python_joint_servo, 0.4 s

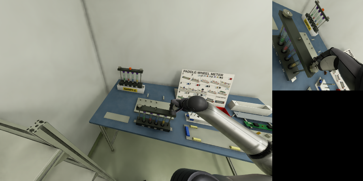R joints 104 117 87 135 -110 -70 38, 359 -381 1057, 2 0 -100, 95 -31 2, 0, tips 23 49 97, 16 49 105, 5 51 107, -9 36 47. Torso joints 828. Base. Head -24 40. Camera 135 -39 1510, 70 -31 -65, -41 -91 0
arm.servo_j([1.817, 2.040, 1.520, 2.348, -1.926, -1.225, 0.668])
arm.gripper.move(0.000)
arm.move_thumb(0.023, 0.049, 0.097)
arm.move_index(0.016, 0.049, 0.105)
arm.move_middle(0.005, 0.051, 0.107)
arm.move_ring(-0.009, 0.036, 0.047)
torso.move(0.828)
base.move(0.000, 0.000, 0.000)
head.move(-0.420, 0.696)

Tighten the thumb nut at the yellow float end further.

arm.servo_j([1.820, 2.052, 1.521, 2.360, -1.929, -1.223, 0.668])
arm.move_thumb(0.017, 0.058, 0.091)
arm.move_index(0.017, 0.032, 0.099)
arm.move_middle(0.004, 0.031, 0.097)
